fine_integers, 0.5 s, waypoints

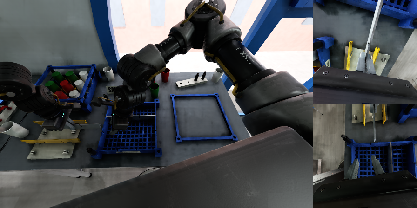R 376 91 989, 5 50 -86, 100 -8 0, 38. L 462 283 940, 0 1 -100, -96 27 0, 3. Base. Head -17 54. Camera 121 -22 1449, 56 -17 -81, -29 -96 0
37556,9099,98904,-20133,-18515,-5474,3762,46226,28341,93968,-18954,24976,88,343,0,0,0,-2988,9486

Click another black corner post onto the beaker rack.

46262,-9792,98254,-21656,-17109,-5814,3762,39806,9611,94620,-18993,25026,-4,44,-11,-2,0,-2993,9486
